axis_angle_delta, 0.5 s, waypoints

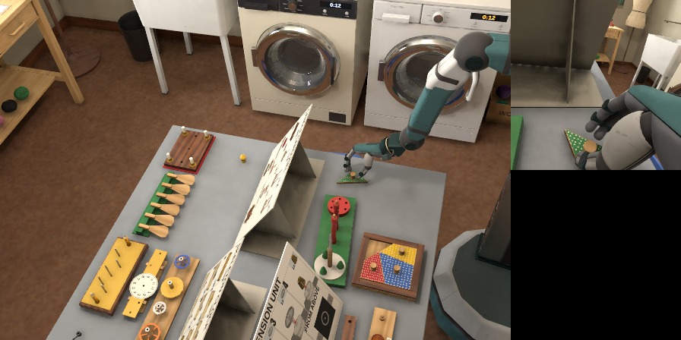R 175 -608 843, 43 -25 -87, -41 -91 5, 27, tips 15 26 124, 23 68 125, 6 68 125. Base. Camera 1280 -290 2218, -55 -35 -76, -43 90 -10

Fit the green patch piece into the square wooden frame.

position: 0.0 -0.1 -1.5; gripper: 1.5; thumb: 0.0 0.8 -0.1; index: 0.0 -0.6 0.0; middle: 0.0 -0.5 0.0
base: 0.0 0.0 -0.1
